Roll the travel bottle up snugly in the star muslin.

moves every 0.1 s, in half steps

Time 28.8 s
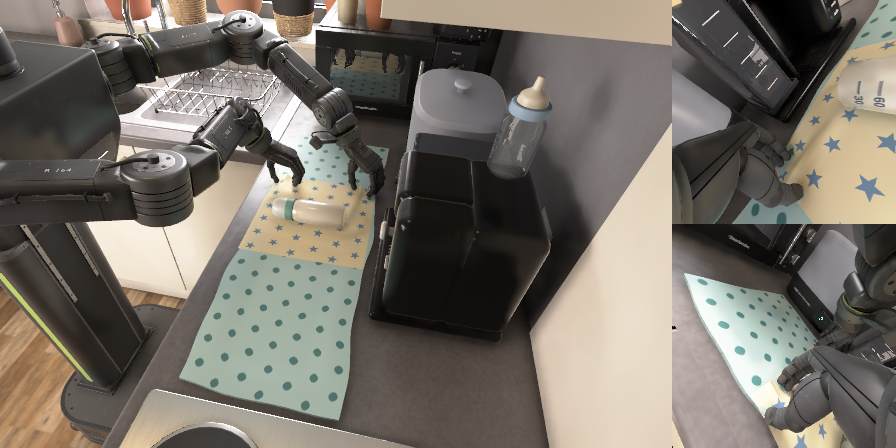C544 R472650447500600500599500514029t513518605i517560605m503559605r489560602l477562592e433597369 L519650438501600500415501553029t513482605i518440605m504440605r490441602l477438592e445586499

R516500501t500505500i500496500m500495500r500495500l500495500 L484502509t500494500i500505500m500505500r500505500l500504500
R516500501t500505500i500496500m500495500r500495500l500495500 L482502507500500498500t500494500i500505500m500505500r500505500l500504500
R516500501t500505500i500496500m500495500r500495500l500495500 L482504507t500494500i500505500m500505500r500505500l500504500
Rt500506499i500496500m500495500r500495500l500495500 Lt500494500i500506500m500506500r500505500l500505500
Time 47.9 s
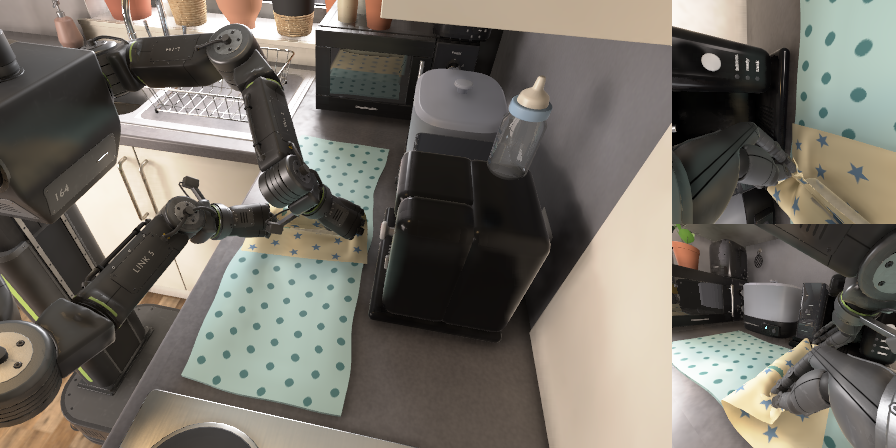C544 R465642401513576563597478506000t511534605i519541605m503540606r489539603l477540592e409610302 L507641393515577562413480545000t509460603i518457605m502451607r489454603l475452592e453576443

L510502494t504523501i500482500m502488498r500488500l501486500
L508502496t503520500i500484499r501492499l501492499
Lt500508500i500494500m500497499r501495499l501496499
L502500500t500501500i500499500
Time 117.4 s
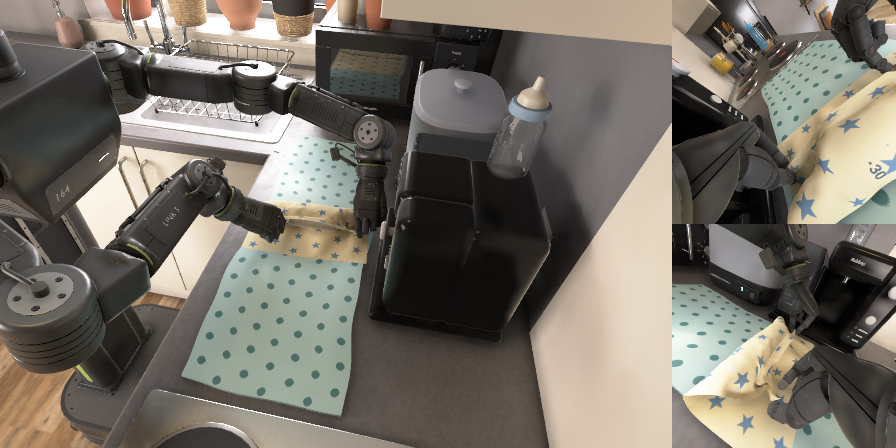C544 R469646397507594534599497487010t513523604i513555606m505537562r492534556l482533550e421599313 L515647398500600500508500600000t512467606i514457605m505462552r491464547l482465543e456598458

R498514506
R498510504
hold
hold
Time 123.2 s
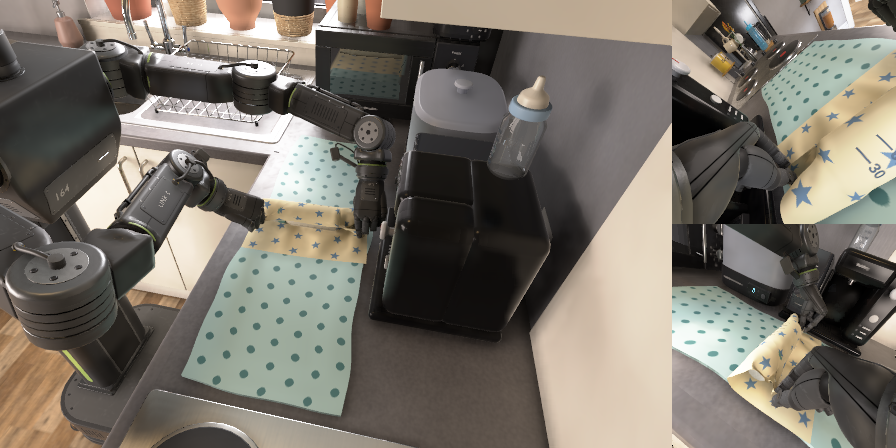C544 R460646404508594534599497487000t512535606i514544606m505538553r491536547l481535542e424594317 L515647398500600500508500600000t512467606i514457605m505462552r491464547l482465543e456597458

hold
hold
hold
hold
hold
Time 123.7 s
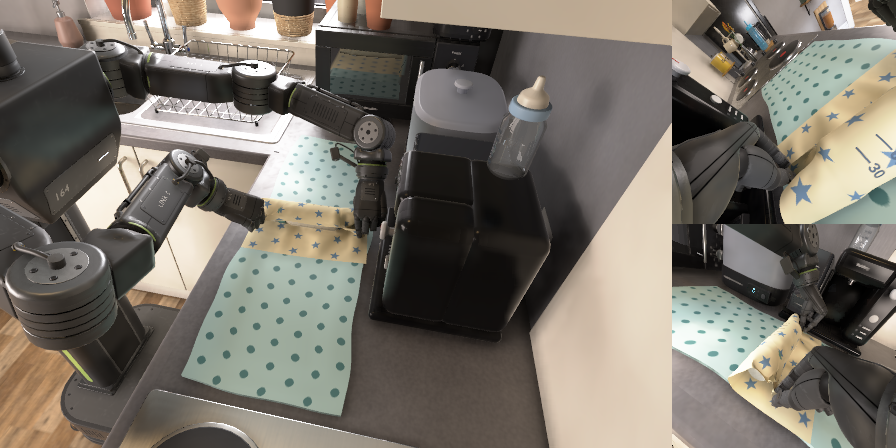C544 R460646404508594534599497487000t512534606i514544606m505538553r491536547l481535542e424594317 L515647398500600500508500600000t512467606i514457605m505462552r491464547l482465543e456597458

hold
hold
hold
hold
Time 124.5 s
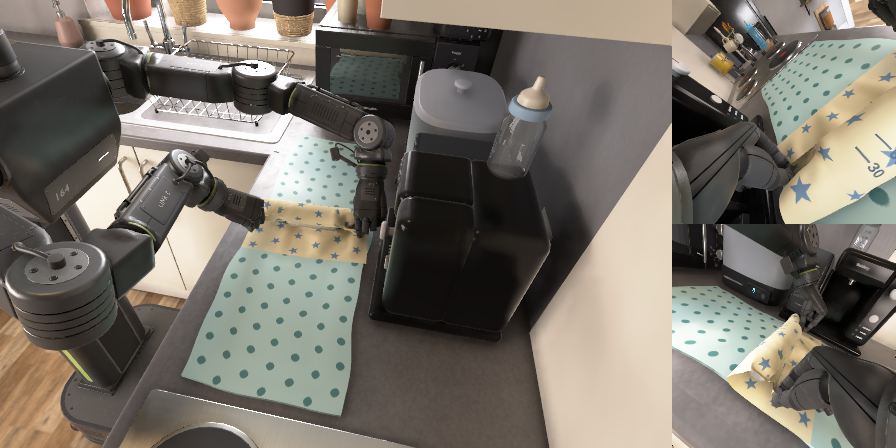C544 R460646404508594534599497487000t512534606i514544606m505538553r491536547l481535542e424594317 L515647398500600500508500600000t512467606i514457605m505462552r491464547l482465543e456597458

hold
hold
hold
hold
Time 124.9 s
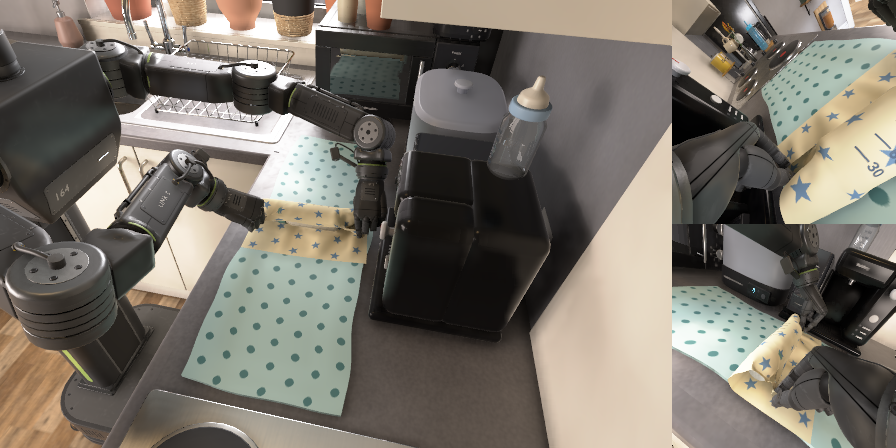C544 R460646404508594534599497487000t512534606i514544606m505538553r491536547l481535542e424594317 L515647398500600500508500600000t512467606i514457605m505462552r491464547l482465543e456597458

hold
hold
hold
hold
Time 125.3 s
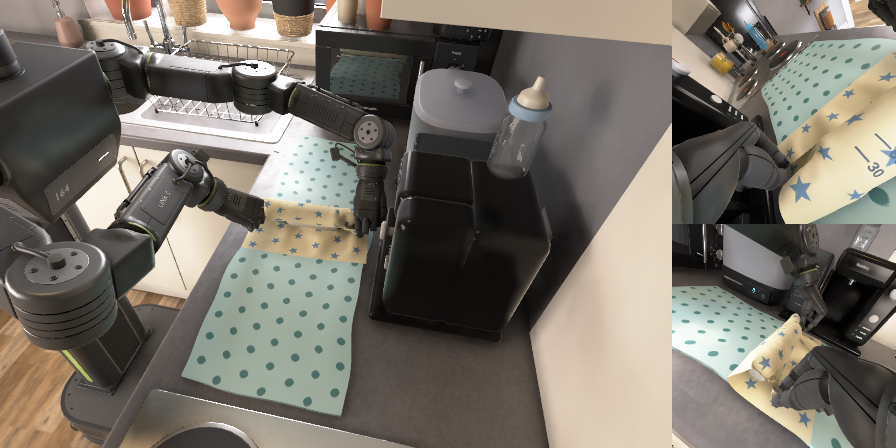C544 R460646404508594534599497487000t511534606i514544606m505538553r491536547l481535542e424594317 L515647398500600500508500600000t512467606i514457605m505462552r491464547l482465543e456597458

hold
hold
hold
hold
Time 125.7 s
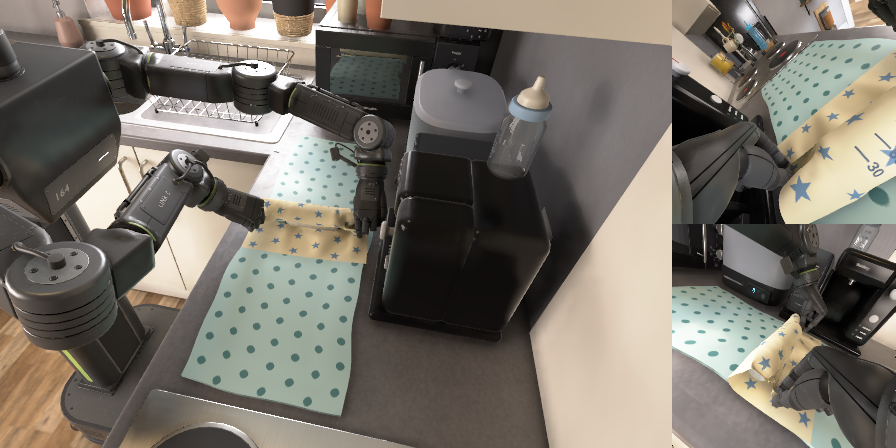C544 R460646404508594534599497487000t511534606i514544606m505538553r491536547l481535542e424594317 L515647398500600500508500600000t512467606i514457605m505462552r491464547l482465543e456597458

hold
hold
hold
hold
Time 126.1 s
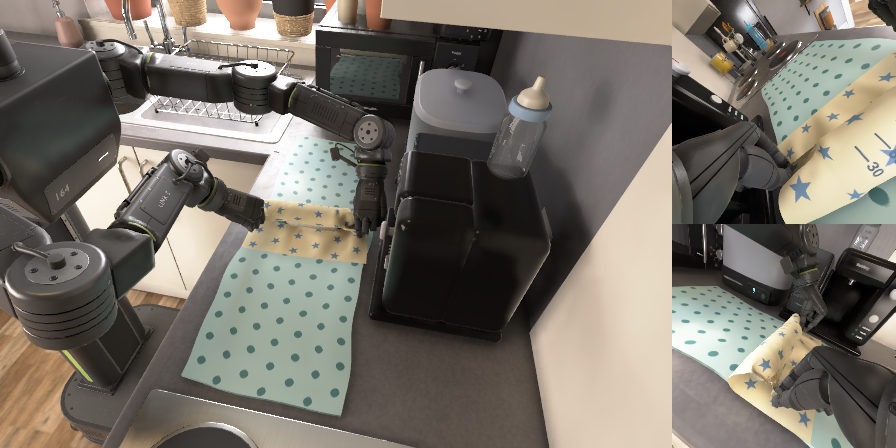C544 R460646404508594534599497487000t511534606i514544606m505538553r491536547l481535542e424594317 L515647398500600500508500600000t512467606i514457605m505462552r491464547l482465543e456597458

hold
hold
hold
hold
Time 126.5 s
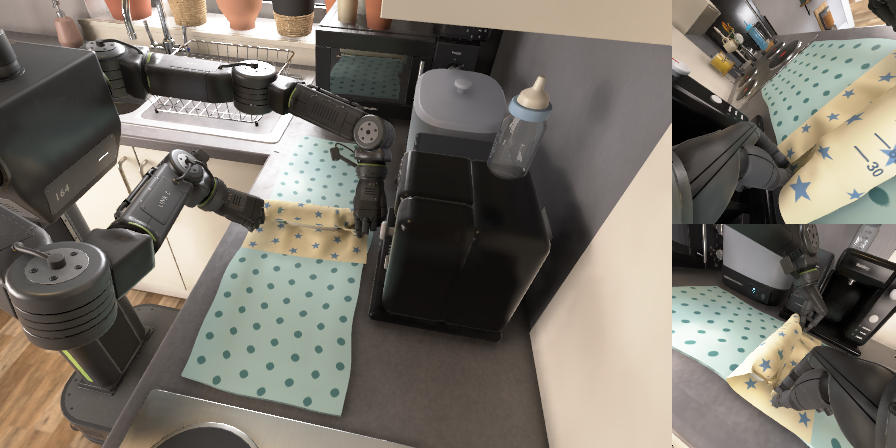C544 R460646404508594534599497487000t511534606i514544606m505538553r491536547l481535542e424594317 L515647398500600500508500600000t512467606i514457605m505462552r491464547l482465543e456597458

hold
hold
hold
hold
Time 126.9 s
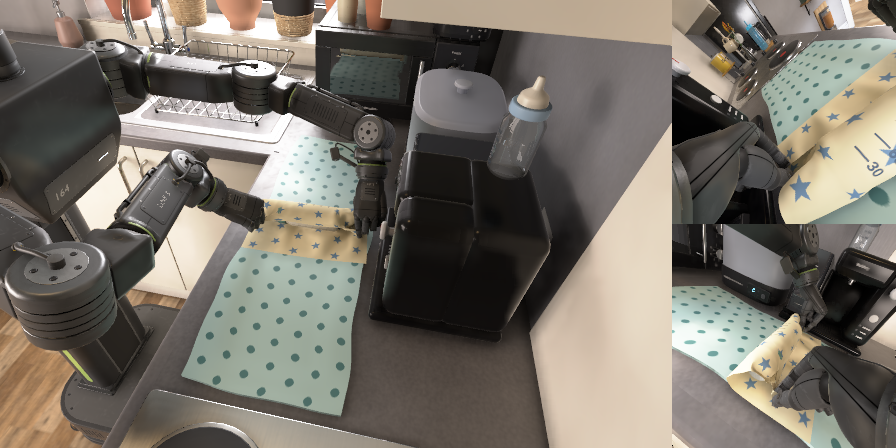C544 R460646404508594534599497487000t511534606i514544606m505538553r491536547l481535542e424594317 L515647398500600500508500600000t512467606i514457605m505462552r491464547l482465543e456597458

hold
hold
hold
hold
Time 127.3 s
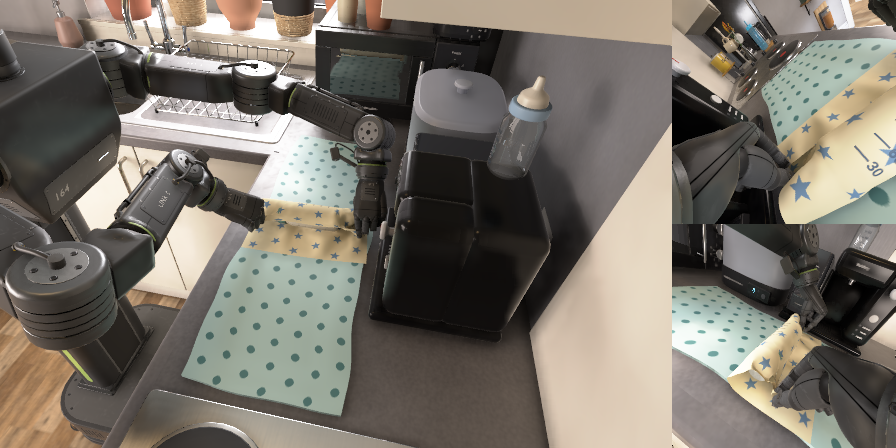C544 R460646404508594534599497487000t511534606i514544606m505538553r491536547l481535542e424594317 L515647398500600500508500600000t512467606i514457605m505462552r491464547l482465543e456597458

hold
hold
hold
hold
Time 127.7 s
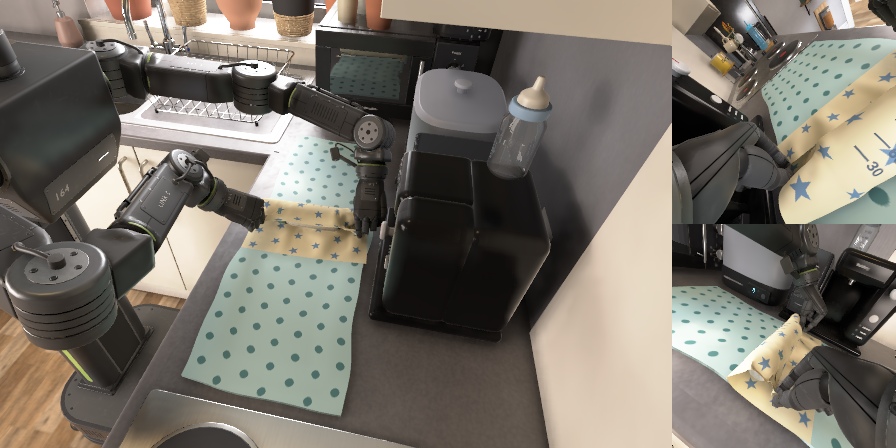C544 R460646404508594534599497487000t511535606i514544606m505538553r491536547l481535542e424594317 L515647398500600500508500600000t512467606i514457605m505462552r491464547l482465543e456597458

hold
hold
hold
hold
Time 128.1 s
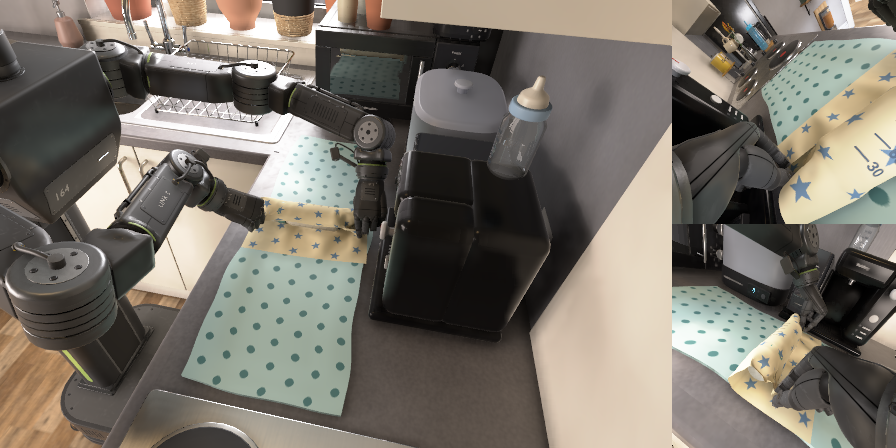C544 R460646404508594534599497487000t511535606i514544606m505538553r491536547l481535542e424594317 L515647398500600500508500600000t512467606i514457605m505462552r491464547l482465543e456597458

hold
hold
hold
hold
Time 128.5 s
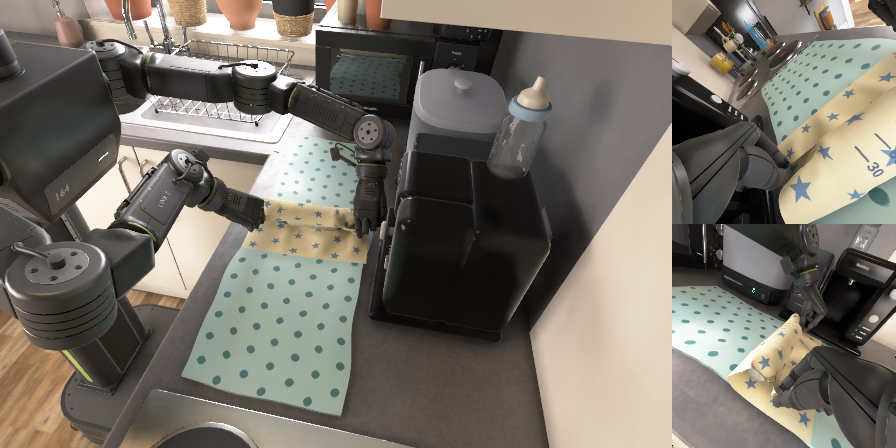C544 R460646404508594534599497487000t510535605i514544606m505538553r491536547l481535542e424594317 L515647398500600500508500600000t512467606i514457605m505462552r491464547l482465543e456597458

hold
hold
hold
hold
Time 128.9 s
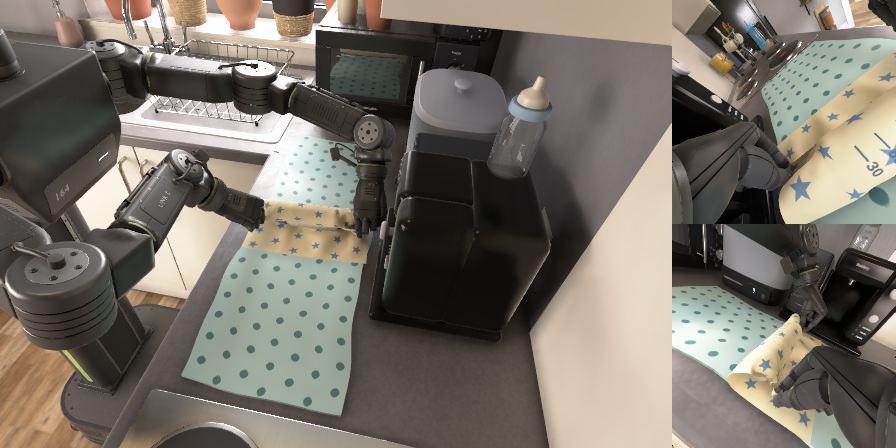C544 R460646404508594534599497487000t510536605i514543606m505538553r491536547l481535542e424594317 L515647398500600500508500600000t512467606i514457605m505462552r491464547l482465543e456597458

Ri504479490
hold
hold
hold
hold
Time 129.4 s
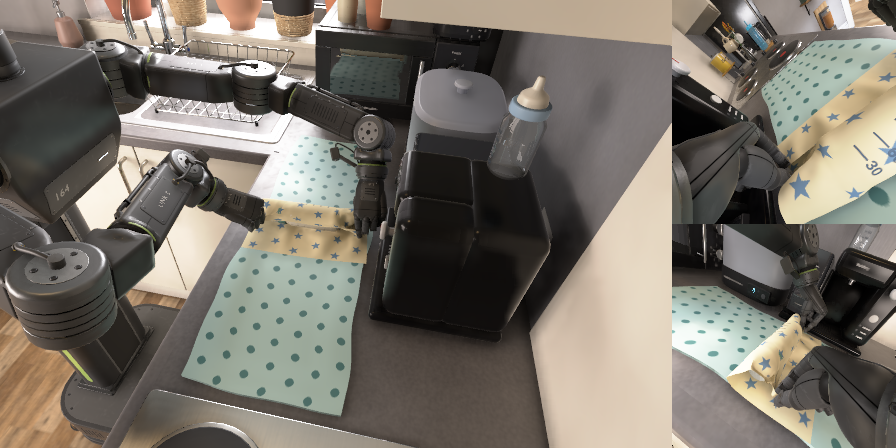C544 R460646404508594534599497487000t509536605i514543605m505538553r491536547l481535542e424594317 L515647398500600500508500600000t512467606i514457605m505462552r491464547l482465543e456597458

R496500498e500492500 L496498498
R496502498e500486498
R494504496e502480500 L496498494
R494506496 L496498492
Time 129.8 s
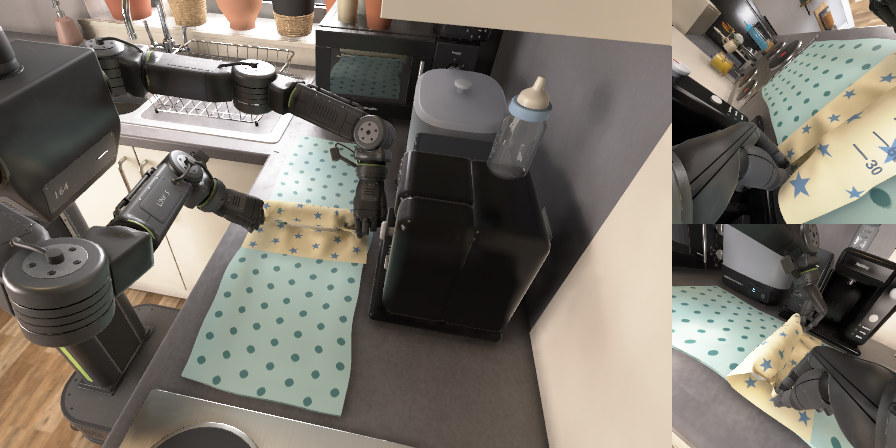C544 R460646403508594534599497487000t509536605i514542605m505538553r491536547l481535542e424593317 L515647397500600500508500600000t512467606i514457605m505462552r491464547l482465543e456597457

R492508496e500488500 L495500488
R492506496 L495498488
R492506496 L493500486
R492508498 L493502486
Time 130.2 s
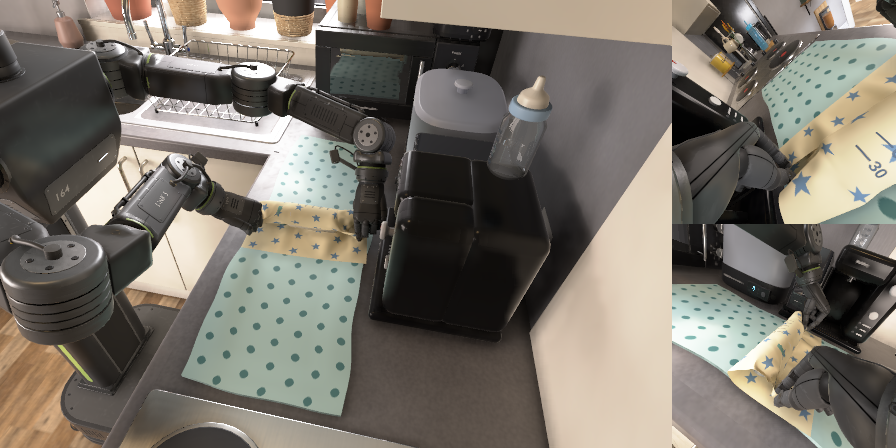C544 R459647403508594534599497487000t509536605i514542605m505538553r491536547l481535542e424591317 L515647395500600500508500600000t512467606i514457605m505462552r491464547l482465543e456598456

R494510498 L495504486
R496510500 L497506488
R496508502 L496506490
R496506506 L496506496
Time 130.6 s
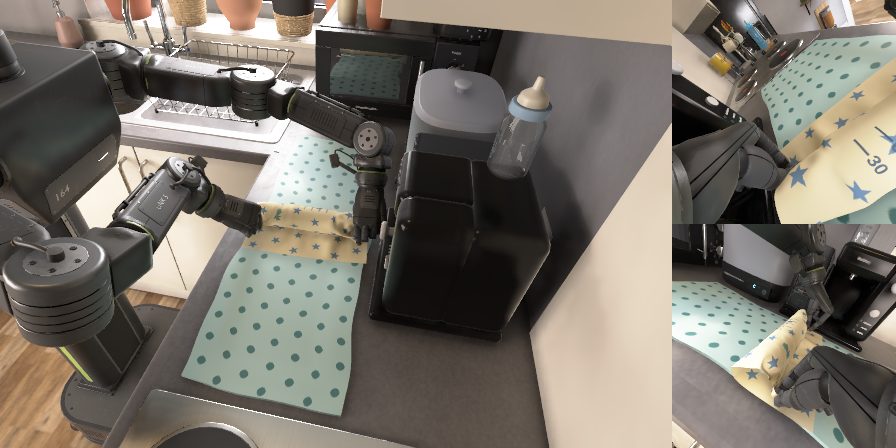C544 R458649403508594534599497487000t509536605i514542605m505538553r491536547l481535542e424592317 L515648393500600500508500600000t512467606i514457605m505462552r491464547l482465543e456598454

R498502508 L496504502
R498500508 L498502508
hold
hold
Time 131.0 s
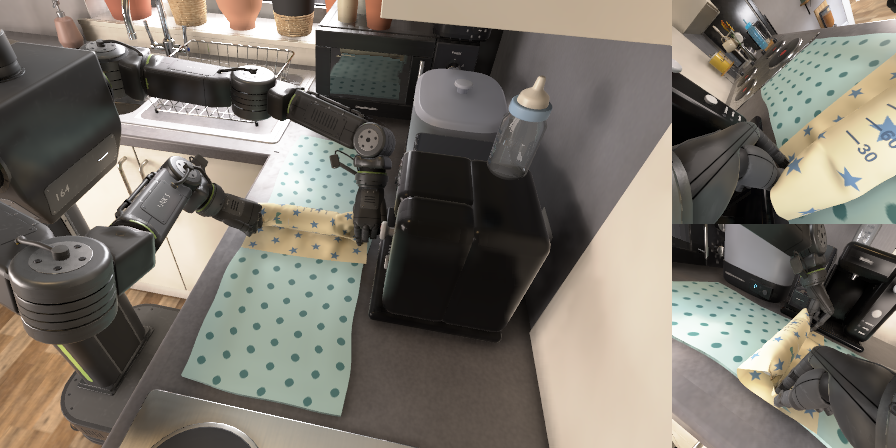C544 R458649404507594534599497487000t509536605i514542605m505538553r491536547l481535542e425593318 L515649394500600500508500600000t512467606i514457605m505462552r491464547l482465543e456598454

L496498502
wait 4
R496500502
R494500502t504513495i502487494m500500502r500500501l500500501
R490500502t504499499i500502499m500498504r500499503l501498504
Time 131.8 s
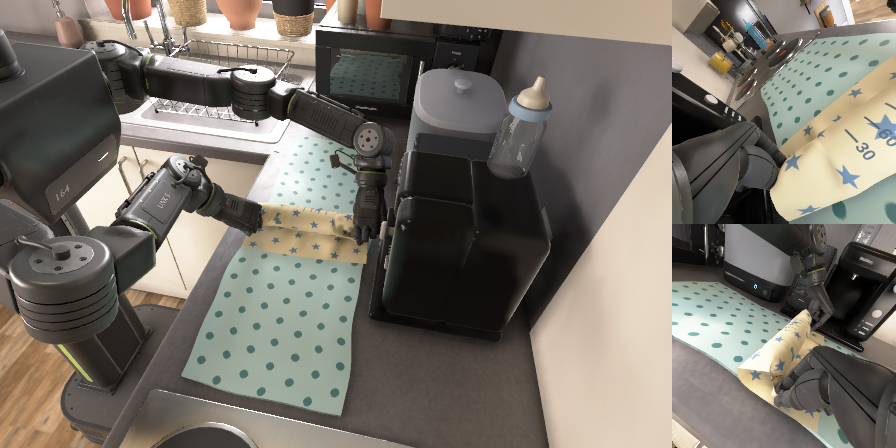C544 R458649404508594534599497487000t510536605i515542605m505538553r491536547l481535543e425593319 L515649394500600500508500600000t512467606i514457605m505462552r491464547l482465543e456599454

R488498503t503488499i497512500m500500507r501498507l501498506
R488498501t503486500i497514500m500500505r500499504
R488498501t502488500i497511500m500500503r500500502l500499503
Rt500495500i499504500m500500502r500500502
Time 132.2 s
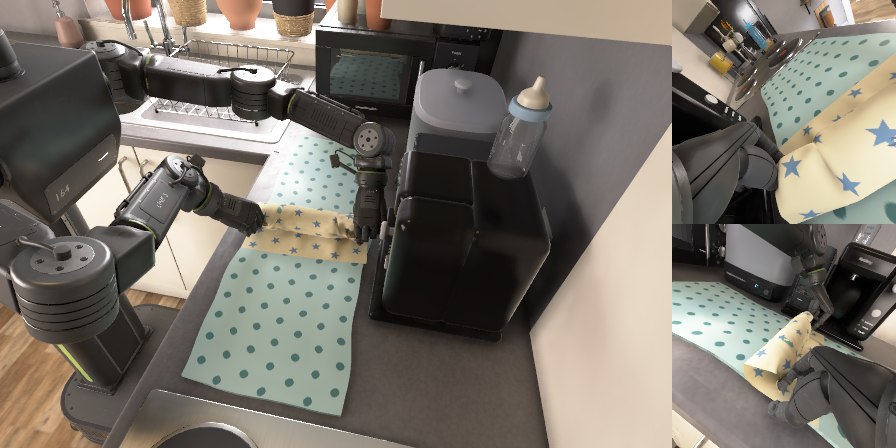C544 R457649404508594534599497487010t513524605i513555605m505537560r491534552l482533548e425593319 L515649394500600500508500600000t512467606i514457605m505462552r491464547l482465543e456599454

Rt500499500m500500502l500500502
R496500498
R494498496m500500501r500500502
R492498492m500500501
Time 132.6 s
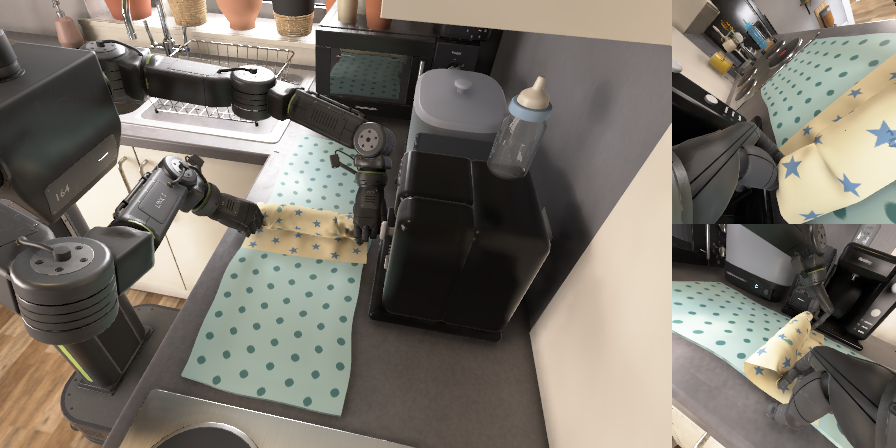C544 R456649404508594534599497487012t513522605i512556605m505537562r492534555l482533550e425593318 L515649394500600500508500600000t512467606i514457605m505462552r491464547l482465543e456599454

R492494490
R491492486
R491488484
R491484482
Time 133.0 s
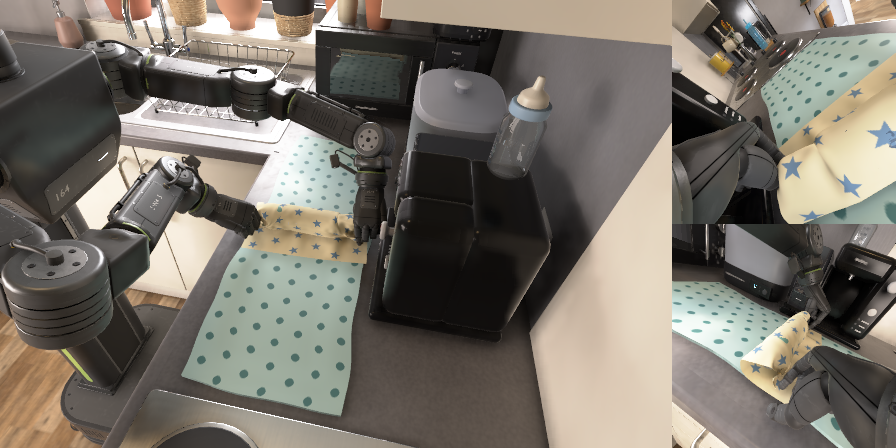C544 R455648402508594534599497487012t513522605i512556605m505537562r492534556l482533550e424593317 L515649394500600500508500600000t512467606i514457605m505462552r491464547l482465543e456599454

R491478480
R493472480e487476479
R495466482
R499460486500500498500e492454490
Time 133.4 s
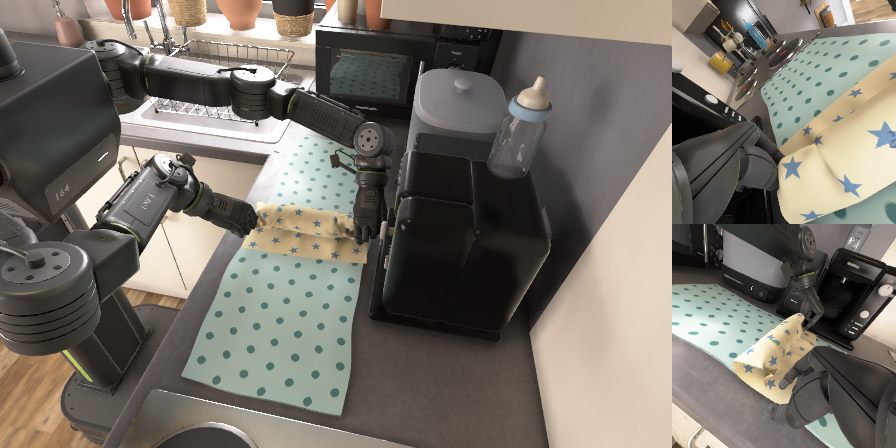C544 R454645399508594534599496487012t513522605i512556605m505537562r492534556l482533550e422590314 L515649394500600500508500600000t512467606i514457605m505462552r491464547l482465543e456598454

R504458490500500494500e494446496
R512454495500500490500
R516454497499500486500
R518460501499502486500
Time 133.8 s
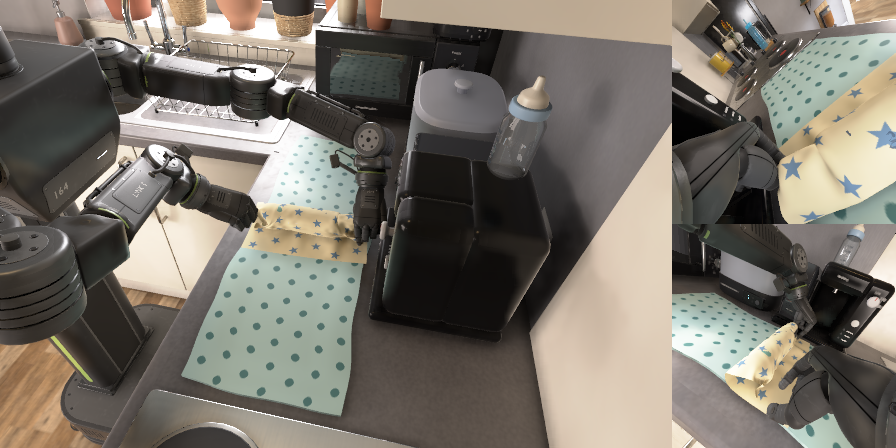C544 R456638398511593534599493487012t513522605i512556605m505537562r492534556l482533550e421583313 L515649394500600500508500600000t512467606i514457605m505462552r491464547l482465543e456598454

R514468503499502488500
R508480504
R504488502
hold
